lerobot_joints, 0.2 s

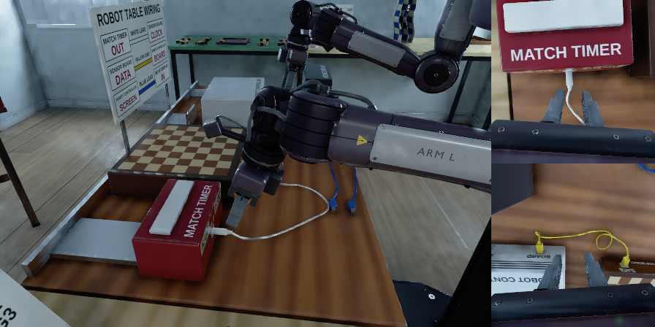R joints 4 -1 16 109 16 -102 137, 471 -334 933, 20 4 -98, -20 98 0, 34. L joints 11 12 -10 90 -47 -74 51, 539 177 857, 33 -2 -94, -13 -99 -3, 26. Torso joints 822. Base. Camera 459 613 1216, 12 -86 -50, -99 -14 -1
{"right_j1.pos": 3.5, "right_j2.pos": -1.2, "right_j3.pos": 16.3, "right_j4.pos": 109.0, "right_j5.pos": 15.6, "right_j6.pos": -101.9, "right_j7.pos": 137.1, "right_grip.pos": 31, "left_j1.pos": 10.6, "left_j2.pos": 12.4, "left_j3.pos": -9.9, "left_j4.pos": 90.3, "left_j5.pos": -47.2, "left_j6.pos": -74.3, "left_j7.pos": 50.6, "left_grip.pos": 24, "t1.pos": 822.2, "forward.pos": 0.0, "left.pos": 0.0, "turn_left.pos": 0.0}

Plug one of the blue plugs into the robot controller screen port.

{"right_j1.pos": 3.5, "right_j2.pos": -1.2, "right_j3.pos": 16.3, "right_j4.pos": 109.0, "right_j5.pos": 15.6, "right_j6.pos": -101.9, "right_j7.pos": 137.1, "right_grip.pos": 31, "left_j1.pos": 8.9, "left_j2.pos": 14.6, "left_j3.pos": -12.1, "left_j4.pos": 93.5, "left_j5.pos": -49.4, "left_j6.pos": -72.8, "left_j7.pos": 47.9, "left_grip.pos": 27, "t1.pos": 822.2, "forward.pos": 0.0, "left.pos": 0.0, "turn_left.pos": 0.0}
